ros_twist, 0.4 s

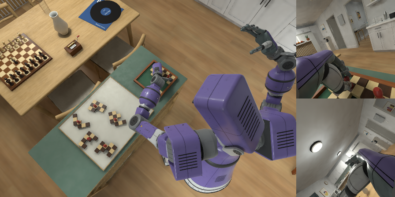R 414 -200 546, 0 99 16, 97 -4 24, 96, tips 15 -12 123, 21 106 124, 4 106 125, -13 107 122. L 603 118 55, 33 -25 -91, -94 -2 -34, 8, tips 15 -33 124, 24 -57 125, 6 -56 125, -10 -37 59. Base. Camera 5 338 1134, 34 -8 -94, -18 -98 2

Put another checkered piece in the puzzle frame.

right_twist: {linear: {x: 0.000, y: 0.000, z: 0.000}, angular: {x: 0.00, y: 0.00, z: 0.00}}
right_gripper: {position: 0.096}
right_thumb: {thumb_x: 0.000, thumb_y: 0.000, thumb_z: 0.000}
right_index: {index_x: 0.000, index_y: 0.000, index_z: 0.000}
right_middle: {middle_x: 0.000, middle_y: 0.000, middle_z: 0.000}
right_ring: {ring_x: 0.000, ring_y: 0.000, ring_z: 0.000}
left_twist: {linear: {x: 0.000, y: 0.000, z: -0.007}, angular: {x: 0.00, y: 0.00, z: 0.00}}
left_gripper: {position: 0.000}
left_thumb: {thumb_x: 0.000, thumb_y: 0.000, thumb_z: 0.000}
left_index: {index_x: 0.000, index_y: 0.000, index_z: 0.000}
left_middle: {middle_x: 0.000, middle_y: 0.000, middle_z: 0.000}
left_ring: {ring_x: 0.000, ring_y: 0.000, ring_z: 0.000}
cmd_vel: {linear: {x: 0.000, y: 0.000}, angular: {z: 0.000}}
